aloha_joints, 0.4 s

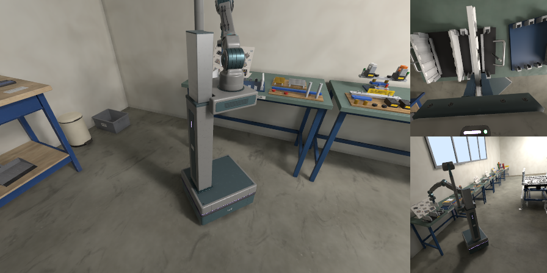R joints -75 42 -19 78 14 62 12, 326 539 244, 0 0 -100, 67 -74 0, 12. Torso joints 611. Base. Camera -560 -918 569, 36 74 -57, 90 -44 0
[-1.316, 0.734, -0.332, 1.366, 0.249, 1.084, 0.212, 0.11, 0.611, 0.000, 0.000, 0.000]

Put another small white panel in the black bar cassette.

[-1.372, 0.821, -0.310, 1.324, 0.261, 1.030, 0.305, 0.00, 0.611, 0.000, 0.000, 0.000]
